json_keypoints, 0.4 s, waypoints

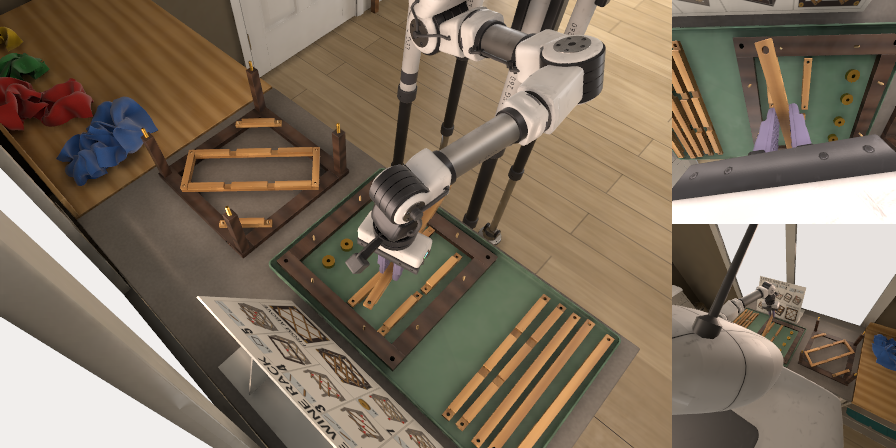R 697 286 163, 0 0 -100, 22 -98 0, 15. Base. Camera 1024 527 934, -35 -41 -84, -72 70 -4
{"arm": {"points": [697.4, 285.4, 282.5, 693.4, 303.1, 162.6, 701.1, 268.8, 162.4]}, "base": [0.0, 0.0, 0.000]}

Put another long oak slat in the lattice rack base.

{"arm": {"points": [692.4, 138.5, 314.4, 687.6, 147.9, 194.4, 696.4, 129.8, 194.3]}}
